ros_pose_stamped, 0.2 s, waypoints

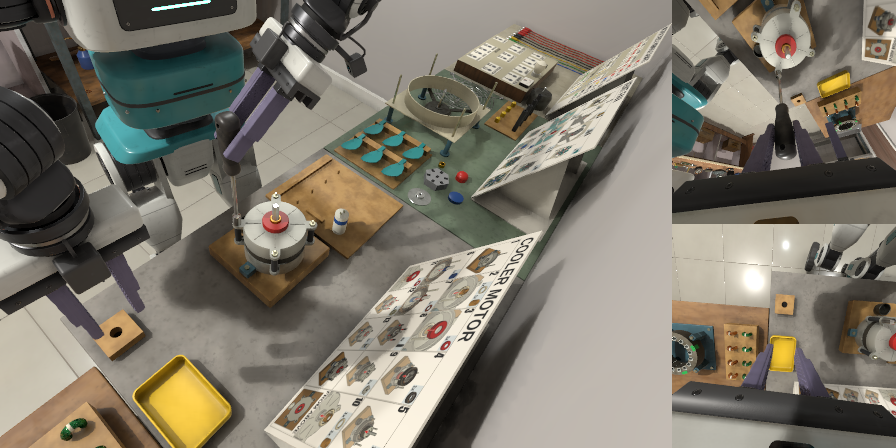R 522 -287 200, 0 0 -100, -13 99 0, 39. L 407 -61 288, -11 -62 -78, 98 -18 0, 33. Base. Camera 815 -254 654, -43 48 -76, 62 77 13
right_pose: {position: {x: 0.5216, y: -0.2870, z: 0.1997}, orientation: {x: -0.065, y: 0.998, z: 0.001, w: 0.001}}
right_gripper: {position: 0.0395}
left_pose: {position: {x: 0.4066, y: -0.0610, z: 0.2882}, orientation: {x: 0.725, y: 0.603, z: -0.255, w: 0.214}}
left_gripper: {position: 0.0333}
base: {forward: 0.0000, left: 0.0000, turn_left: 0.000}

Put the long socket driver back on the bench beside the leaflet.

right_pose: {position: {x: 0.5214, y: -0.2870, z: 0.2001}, orientation: {x: -0.065, y: 0.998, z: 0.001, w: 0.001}}
left_pose: {position: {x: 0.4065, y: -0.0609, z: 0.2921}, orientation: {x: 0.713, y: 0.616, z: -0.255, w: 0.216}}
left_gripper: {position: 0.0000}
base: {forward: -0.0002, left: 0.0000, turn_left: 0.000}
